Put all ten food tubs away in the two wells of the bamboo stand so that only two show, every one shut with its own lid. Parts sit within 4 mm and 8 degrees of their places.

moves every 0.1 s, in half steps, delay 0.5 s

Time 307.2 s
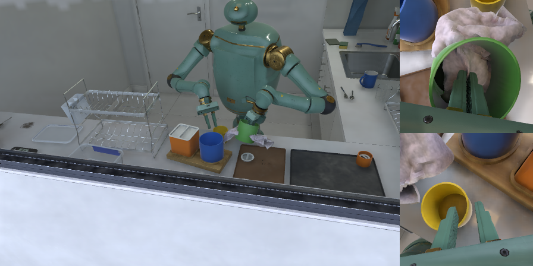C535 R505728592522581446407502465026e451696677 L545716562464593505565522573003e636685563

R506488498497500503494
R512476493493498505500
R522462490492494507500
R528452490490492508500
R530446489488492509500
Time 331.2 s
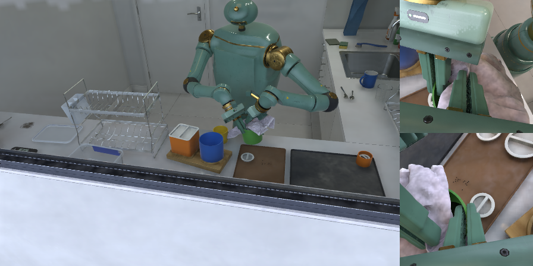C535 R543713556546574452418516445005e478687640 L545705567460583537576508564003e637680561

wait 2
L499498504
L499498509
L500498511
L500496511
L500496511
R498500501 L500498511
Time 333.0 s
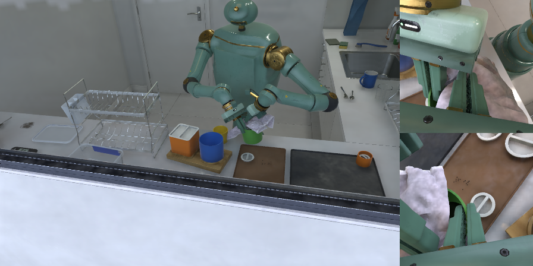C535 R543713557547574452418516445005e478687640 L545705570459584537576508564003e636680561

L507492512
L509492512
L508494510
L505496509
L505496507
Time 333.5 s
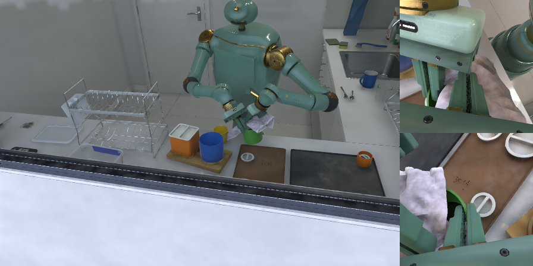C535 R543713557547574452418516445005e478687640 L546704571459584536576509565003e637680561

L505496507
hold
hold
L502496506
hold
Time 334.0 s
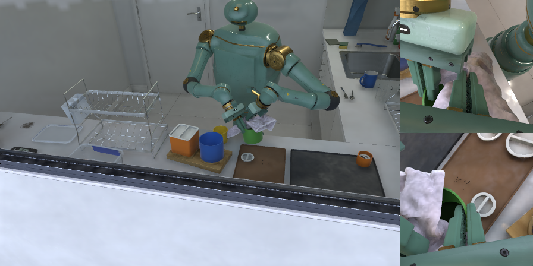C535 R543713557547574452418516445005e478687640 L547703572459584536576509565003e638679562

hold
hold
L505496507
L507494508
L508492510
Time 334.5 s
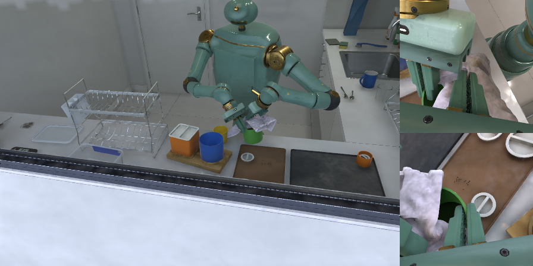C535 R543713557547574452418516445005e478687640 L547703572459584536576509565003e639678562

L510492509
L510492509
L510490509
L510492509
L509494507
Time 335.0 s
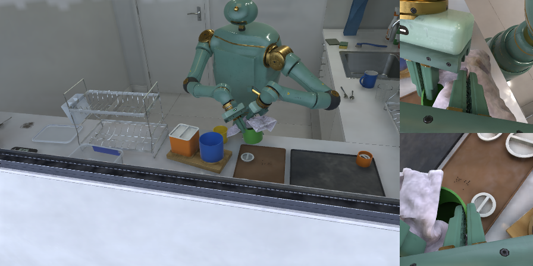C535 R543713557546574452418516445005e478687640 L547702573459584537576509564003e639678562

L507494508
L506496504
hold
hold
hold
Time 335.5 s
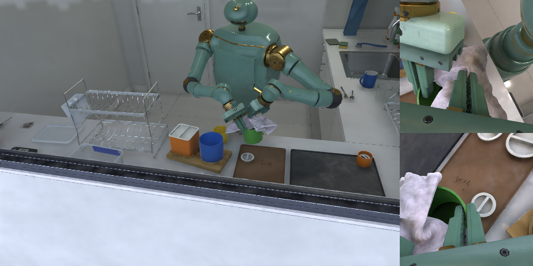C535 R544713557547574452418516445005e478687640 L549701574459584536576509565003e641677563

hold
hold
hold
hold
hold
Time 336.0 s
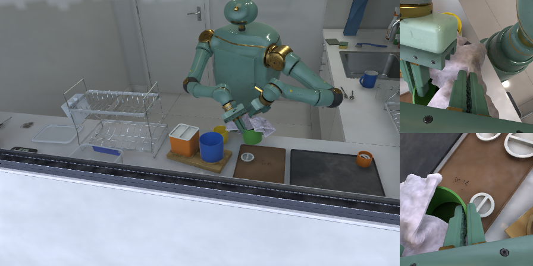C535 R543713556546574452418515445005e478687640 L550700575460583538576508564003e642676563

hold
hold
hold
hold
hold
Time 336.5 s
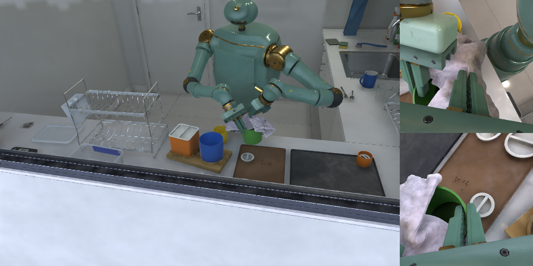C535 R543713556546574452418515445005e478687640 L550700575460583538576508564003e642676563

hold
hold
hold
hold
hold
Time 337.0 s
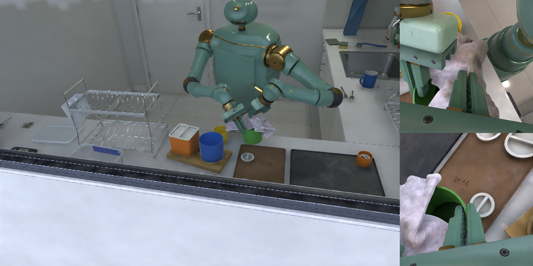C535 R543713556546574452418515445005e478687640 L550700575460583538576508564003e642676563

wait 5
L503496503
L506494504
L508490505
L511488507
L511488507
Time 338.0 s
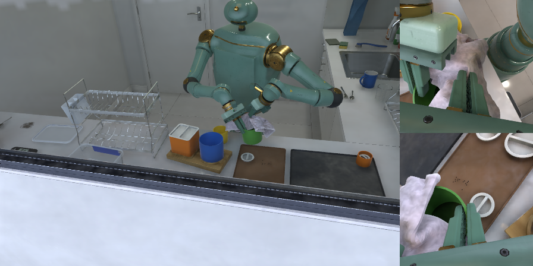C535 R543713556546574452418516445005e478687640 L550700575460583538576508564003e642676563

L509488507
L508490505
L508492505
L506494504
hold
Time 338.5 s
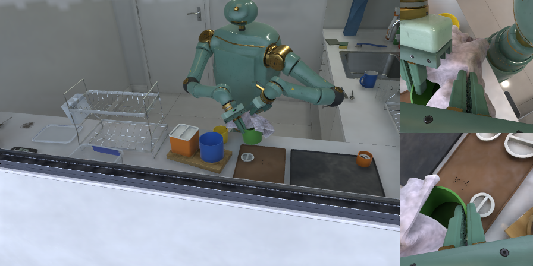C535 R543713556546574452418516445005e478687640 L552698576459583537576508564003e644675564

hold
hold
hold
hold
hold
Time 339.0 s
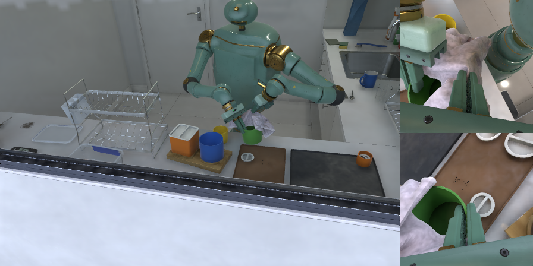C535 R543713556546574452418516445005e478687640 L554696577459583537576508564003e645675566

hold
hold
hold
hold
hold
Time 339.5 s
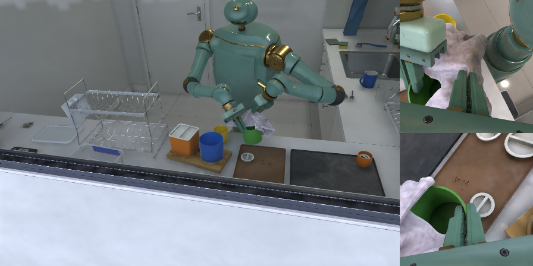C535 R543713556546574452418516445005e478687640 L554696577460583537576508564003e645674565

hold
hold
hold
hold
hold
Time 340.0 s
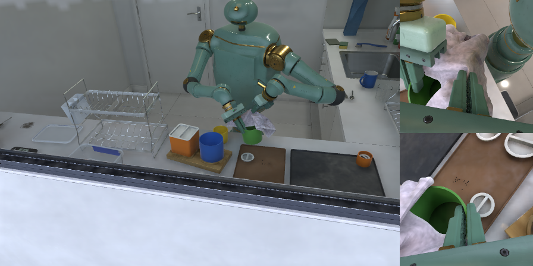C535 R543713556546574452418516445005e478687640 L554696577460583537576508564003e645674565

hold
hold
hold
hold
hold
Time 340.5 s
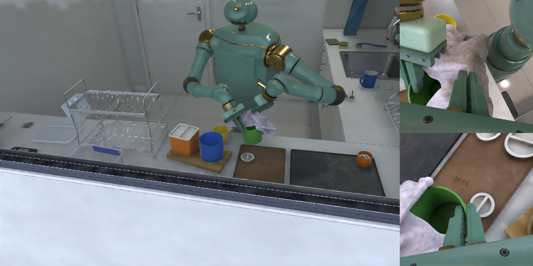C535 R543713556546574452418516445005e478687640 L554696577460583537576508564003e645674565

hold
hold
hold
hold
hold
hold
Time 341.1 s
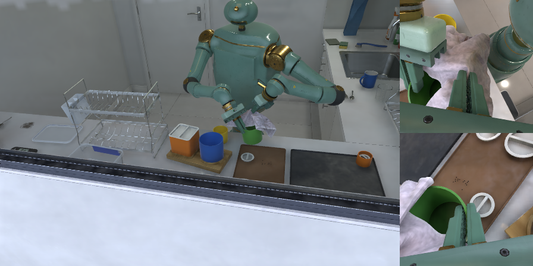C535 R543713556546574452418516445005e478687640 L554696577460583538576508564003e645674565

hold
hold
L504494499501500497500
L509488495502500493500
L512484491505500490500
L515482488507498489500
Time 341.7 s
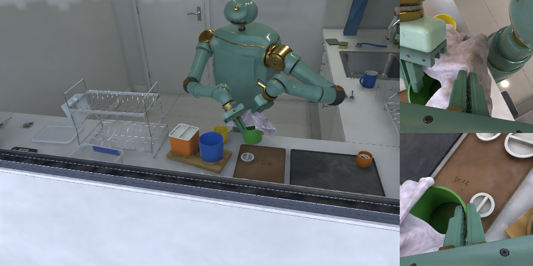C535 R543713556546574452418516445005e478687640 L554696577460583537576508564003e645674565

L517480488507498489500
L518480485507498489500
L516480486506496487500
L514480486506496487500
L515480488506498487500
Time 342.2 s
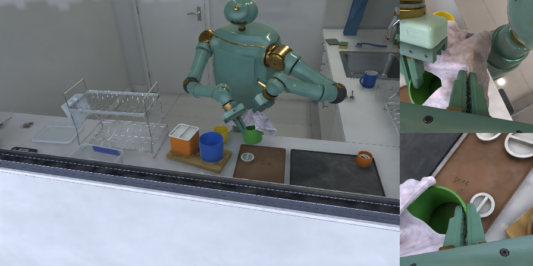C535 R543713556546574452418516445005e478687640 L556694575463585539576504565003e645670563

L515480488507498489500
L512484491505498492500
L508486493504498492500
L507490495502500495500
L504494499503500497500
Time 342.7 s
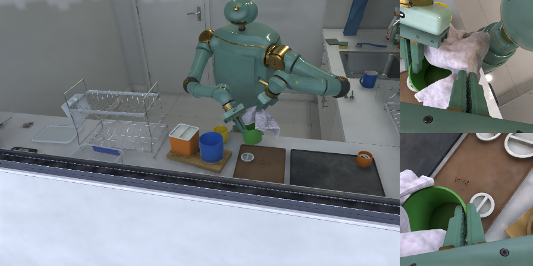C535 R543713556546574452418515445005e478687640 L560689571471586543574492567003e646661561

hold
hold
hold
hold
hold
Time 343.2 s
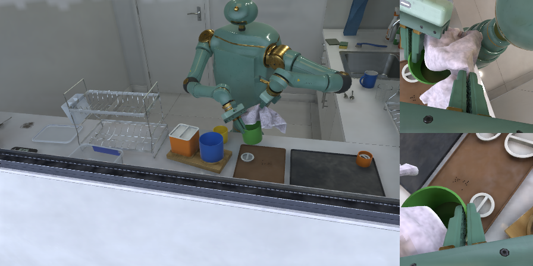C535 R543713556546574452418516445005e478687640 L563685569477586546572483567003e645655559

hold
hold
hold
hold
hold
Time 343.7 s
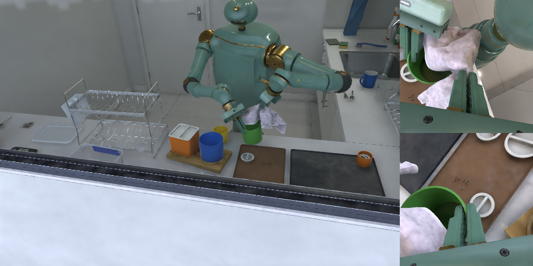C535 R543713556546574452418516445005e478687640 L563685569477586546572482568003e645654559

hold
hold
hold
hold
hold
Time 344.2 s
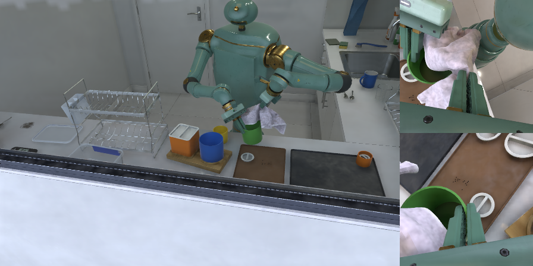C535 R543713556546574452418516445005e478687640 L563685569477586546572483568003e645654559

hold
L516498490498496494500
L533500479494492489500
L550502467491490486500
L563502458488488483500e519510523
L565500455487488481500e528478524
L563498456488488479500e529460521
L563498456488488479500e524464519
L563500456487486481500e523478523
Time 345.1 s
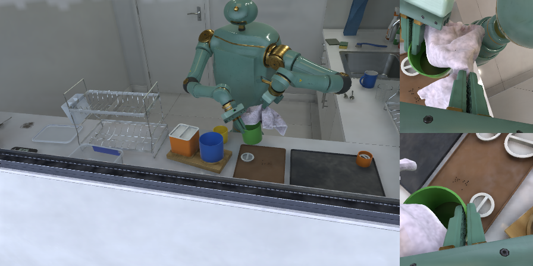C535 R543713556546574452418516445005e478687640 L568685565479588543568481571003e647660562

L553504464488480485500
L540506475491472488500
L533510479492468490500
L530512478492468490500
L532512478491468493500
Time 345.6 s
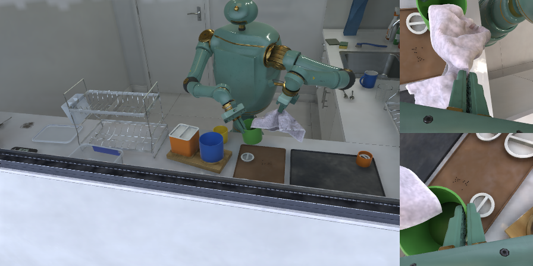C535 R543713556546574452418515445005e478687640 L583685554488594532557480580003e653654567

L533510479491466493500
L532510482493466492500
L532512482493468492500
L531510480491468493500
L531510480490468491500
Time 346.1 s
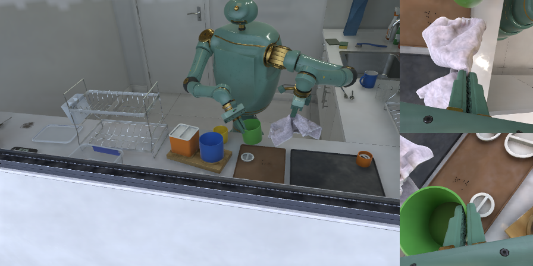C535 R543713556546574452418516445005e478687641 L596688546492597521530482594003e658656575

L532510482493468492500
L532508482493466492500
L534508481493466492500
L534510481493468492500
L534510481491468493500
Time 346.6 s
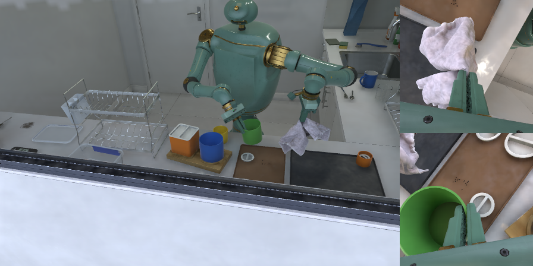C535 R543713556546574452418516445005e478686641 L604691540493599512501488599003e661658580

L532510482491468493500e502516512
L528512488494468494500e499522509
L525518493499466496500e500522511
L522522496500466500500e504516516
L523524498500466500500
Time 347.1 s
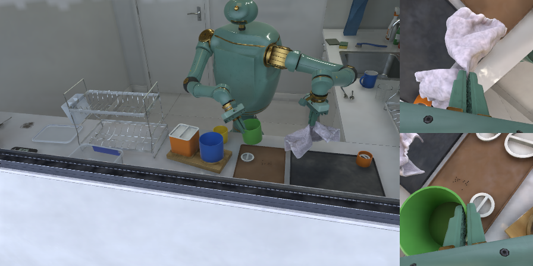C535 R543713556546574452418516445005e478686641 L614694534499600504467496594003e663660585

L522522496499466498500
L522520496499466498500
L524522496498466501500
L524522496498466501500
L524522496500466500500e498520511
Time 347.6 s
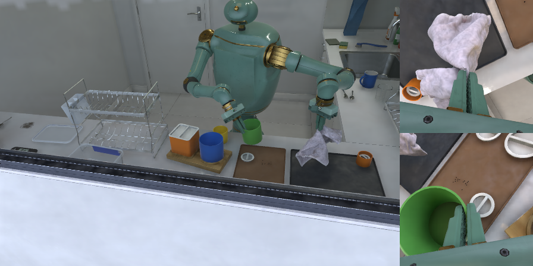C535 R543713556546574452418516445005e478687640 L621698531502600501442500582003e663664587

L524522496500466500500e495530510
Re497494497 L521522494500466500500e495526510
L522522496500466500500
L522522496499466498500
L523524498500466500500
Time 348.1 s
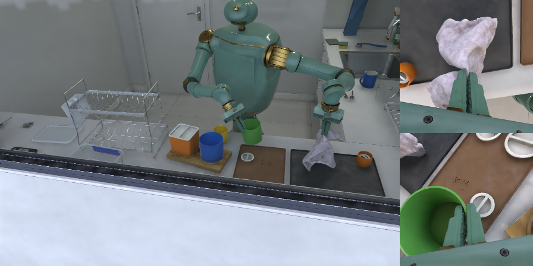C535 R543713556546574452418516445005e478687640 L628705530502600501419501559003e664666591

L524522496498466501500
L521520494498466501500
L521522494500466500500
L522528496499466498500
L520534497499466498500e495522508
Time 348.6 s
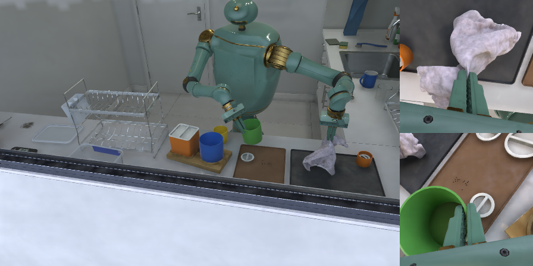C535 R543713556546574452418516445005e477686640 L635711529501600502405501530003e663671594

L518540496500468500500
L514536497500474500500
L510532498498478501500
L508524499498484501500
L504514501500490500500
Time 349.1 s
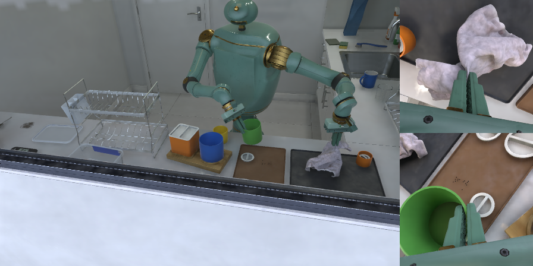C535 R543713556546574452418515445005e477686640 L642720527501600502400501494003e662675596

L502506499500494500500
hold
hold
hold
hold
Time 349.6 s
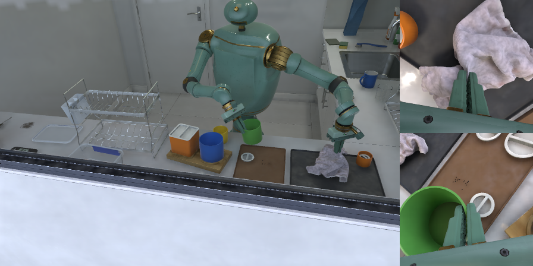C535 R543713556546574452418515445005e477686640 L645728527500600502403501475003e661679597

hold
hold
hold
hold
hold
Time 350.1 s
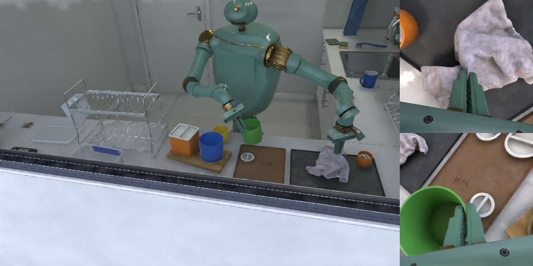C535 R543713556546574452418515445005e477686640 L645729527500600502404501472003e661679597

hold
hold
hold
hold
hold
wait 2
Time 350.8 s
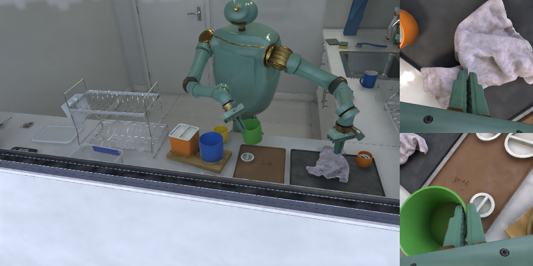C535 R543713556546574452418515445005e477686640 L645729527500600502404501472003e661679597

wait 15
L500500500500492500500
L499498498500486500500
L501498496500480500500
L501498496500474500500
L501498496500470500500
L501496496500470500500
L500496494500472500500
L498496494497470499500e498500494
L498498494497470499500
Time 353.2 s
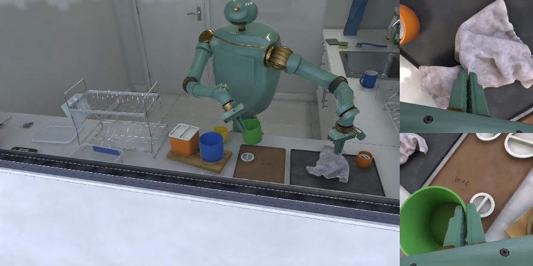C535 R543713556546574452418515445005e477686640 L645729526500600502408501461003e661678596

L500498494500472500500
L501496496501472502500
L501498496500472500500
L501508497500480500500
L501518497500490500500
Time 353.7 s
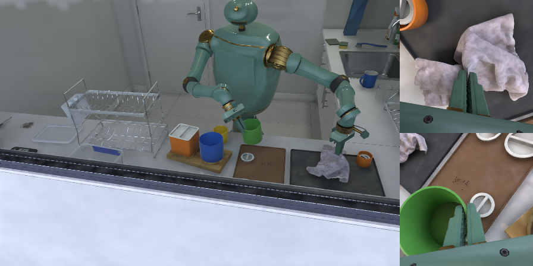C535 R543713556546574452418515445005e477686640 L645728525500600501422501437003e662676595

L501524497
L502528499
L500528500
L498526501
L498522501
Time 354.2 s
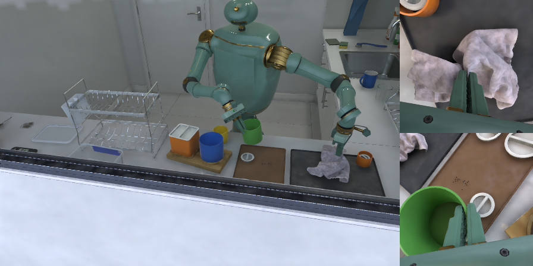C535 R543713556546574452418516445005e477686640 L645729523499600502438501422003e662675594

L500518500
L500512500
L501506502
L501502502
hold
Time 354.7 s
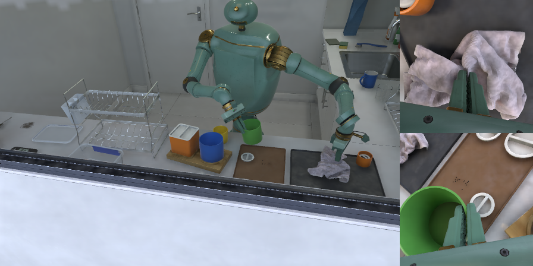C535 R543713556546574452418515445005e477686640 L645737523499600502439501421003e660679593

hold
hold
hold
hold
hold
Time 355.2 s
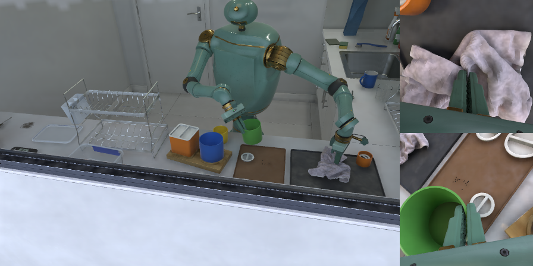C535 R543713556546574452418515445005e477686640 L645739523499600502439501421003e660680594

L499490503
L499478503
L498466501e504490501
L500456500e506486498
L500452500
L498452501
L496454501
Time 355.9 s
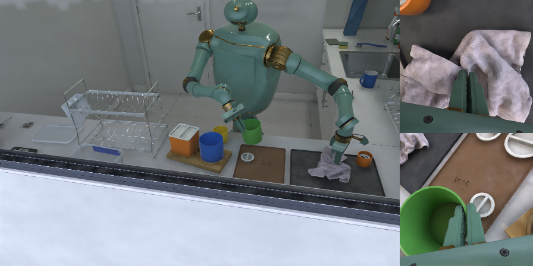C535 R543713556546574452418516445005e477686640 L645739523499600502439501421003e660679594

L496454501e503488497
L499456503e499498496
L499458503e501492496
L498464501
L498472501
